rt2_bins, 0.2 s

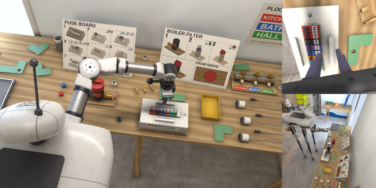R 679 -382 987, 0 -1 -100, 98 19 0, 35. Base. Camera -156 -299 2237, 56 3 -83, 12 -99 5

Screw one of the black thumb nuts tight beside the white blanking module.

0 116 161 134 128 128 175 175 128 128 128
